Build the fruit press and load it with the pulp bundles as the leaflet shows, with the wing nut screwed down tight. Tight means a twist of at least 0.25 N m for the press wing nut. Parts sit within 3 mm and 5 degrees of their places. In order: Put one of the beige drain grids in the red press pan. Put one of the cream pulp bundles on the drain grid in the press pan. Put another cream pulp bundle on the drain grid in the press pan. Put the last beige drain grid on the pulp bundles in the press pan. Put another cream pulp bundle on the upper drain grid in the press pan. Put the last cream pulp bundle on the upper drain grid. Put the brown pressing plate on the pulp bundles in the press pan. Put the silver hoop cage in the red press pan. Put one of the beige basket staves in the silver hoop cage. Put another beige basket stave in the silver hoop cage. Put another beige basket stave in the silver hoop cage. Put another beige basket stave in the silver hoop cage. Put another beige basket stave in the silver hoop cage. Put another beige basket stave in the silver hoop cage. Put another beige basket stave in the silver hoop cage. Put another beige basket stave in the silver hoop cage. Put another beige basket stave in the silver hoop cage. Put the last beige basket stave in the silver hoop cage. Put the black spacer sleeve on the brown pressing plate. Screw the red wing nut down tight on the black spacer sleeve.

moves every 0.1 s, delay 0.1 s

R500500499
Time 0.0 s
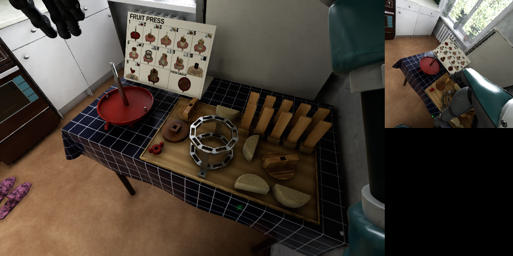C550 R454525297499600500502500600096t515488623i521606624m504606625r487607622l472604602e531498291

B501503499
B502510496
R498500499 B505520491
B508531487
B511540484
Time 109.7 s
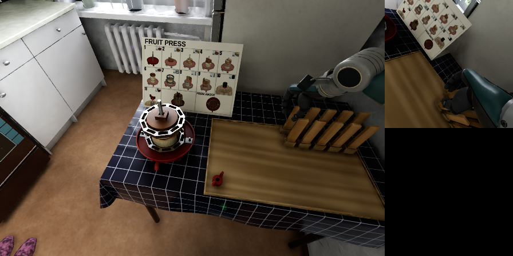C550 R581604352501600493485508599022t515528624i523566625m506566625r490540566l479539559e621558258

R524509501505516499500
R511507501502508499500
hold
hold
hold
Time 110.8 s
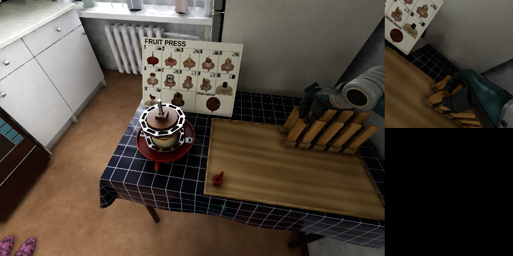C550 R593610354500600501511499599016t515532624i523563625m506561625r490540566l479539559e623559252

R499511499t500503500m500495500
R499505499t500503500i500496500m500495500
Rt500503500i500496500m500495500
Rt500499500i500496500m500500499
Ri500496500m500501499
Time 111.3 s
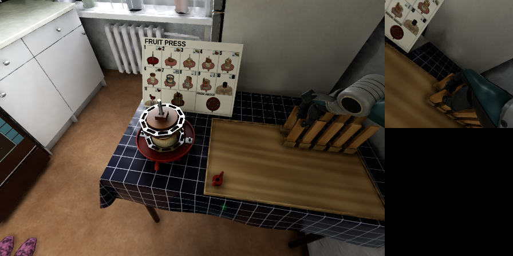C550 R593614354500600501510499599008t515534625i523558625m506556626r490540566l479539559e623560252

hold
Rt500510498i500498499m500495499r500500499
Rt501518495i499495498m499491497r500500497l500500498
Rt502523491i498492496m499489495
Rt502521492i498491496m499489495r500500497l501500497
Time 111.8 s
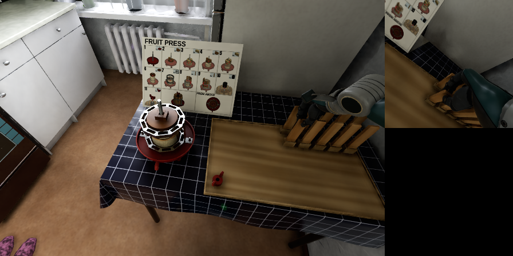C550 R593614354500600501510499599005t515535624i524556625m506555625r490540564l479539558e623560252

Ri498490496m499488495r500500497
Rr500500497l501501497
Rr500500497
hold
Rr500501497l500500498
hold
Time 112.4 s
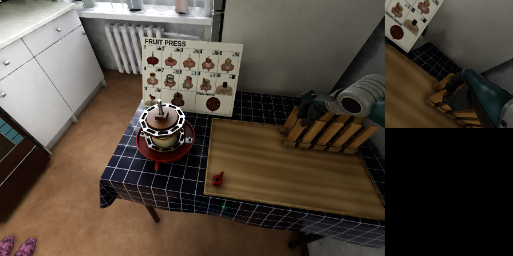C550 R593614354500600501510499599005t515536624i523556625m505554625r490540560l479540554e623560252

R499492499
R499478499m500489494r499501498l500501499
R494462500500499500500
R486451501500497500500
R471453505500493500500r500502499l500501499
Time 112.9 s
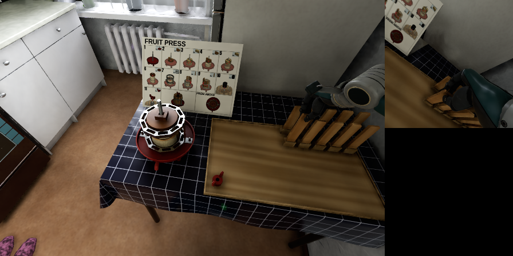C550 R592605354500600501510499599004t516536624i523556625m505554625r490541557l479541552e623559252

R453465508500489500500e492492526
R441477510500487499500
R435484510500485499500
R434487510500484500500
R435488510500485501500
